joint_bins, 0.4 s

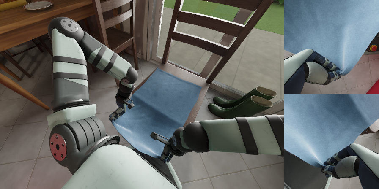R joints 121 1 71 137 52 -12 42, 202 -2 515, -66 -1 -75, 75 2 -66, 0, tips 15 32 105, 18 44 106, 3 39 106, -10 38 103. L joints 133 46 26 135 65 -28 -31, 198 295 518, -91 16 -38, -38 5 92, 0, tips 11 -33 105, 18 -44 106, 2 -43 107, -11 -38 103. Torso joints 328. Camera 111 44 1051, 46 34 -82, 59 -81 0

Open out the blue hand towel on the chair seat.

143 134 138 131 130 118 131 0 128 128 128 128 128 128 128 128 128 128 128 128 153 136 127 135 134 121 127 0 128 128 128 128 128 128 128 128 128 128 128 128 128
